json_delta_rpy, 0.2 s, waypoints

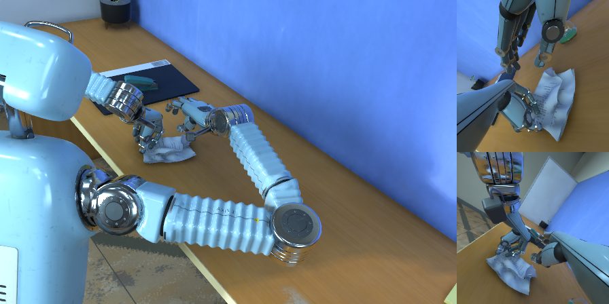R 514 -227 81, 9 18 -98, 81 55 18, 59, tips 22 109 110, 27 185 109, 6 182 120, -16 189 107, -38 171 85. L 538 -121 16, -13 16 -98, -97 18 16, 8, tips 16 -63 127, 24 -95 126, 5 -79 114, -11 -78 110, -23 -80 98. Camera -467 -413 750, 81 5 -58, 13 -99 9

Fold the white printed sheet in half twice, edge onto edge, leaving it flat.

{"right": {"position": {"x": 3.0, "y": 2.6, "z": -3.9}, "rotation": {"roll": 0.4, "pitch": -1.0, "yaw": -1.8}, "grip": 0.57, "thumb": {"thumb_x": 0.1, "thumb_y": -0.1, "thumb_z": 0.0}, "index": {"index_x": 0.0, "index_y": 2.2, "index_z": -1.6}, "middle": {"middle_x": 0.0, "middle_y": 5.0, "middle_z": -1.5}, "ring": {"ring_x": 0.2, "ring_y": -0.9, "ring_z": 0.5}, "little": {"little_x": 0.1, "little_y": 0.9, "little_z": -0.9}}, "left": {"position": {"x": -0.7, "y": 0.6, "z": -3.8}, "rotation": {"roll": 0.3, "pitch": 0.2, "yaw": -0.1}, "grip": 0.08, "thumb": {"thumb_x": 0.3, "thumb_y": -0.4, "thumb_z": -0.1}, "index": {"index_x": 0.4, "index_y": -2.4, "index_z": 1.5}, "middle": {"middle_x": 0.1, "middle_y": -0.5, "middle_z": 0.9}, "ring": {"ring_x": 0.2, "ring_y": 0.2, "ring_z": 0.3}, "little": {"little_x": 0.1, "little_y": 0.1, "little_z": -0.1}}}
